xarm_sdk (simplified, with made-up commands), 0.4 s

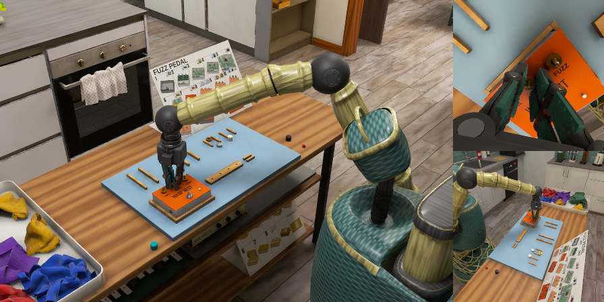R 638 249 83, 0 0 -100, -86 -52 0, 15. Base. Camera -418 999 1080, 60 -56 -57, -68 -73 0
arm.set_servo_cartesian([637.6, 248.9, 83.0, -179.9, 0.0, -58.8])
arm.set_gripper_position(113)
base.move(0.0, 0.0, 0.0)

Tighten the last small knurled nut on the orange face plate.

arm.set_servo_cartesian([637.8, 248.8, 82.8, -179.9, -0.1, -58.4])
arm.set_gripper_position(227)
base.move(-0.1, 0.0, 0.0)
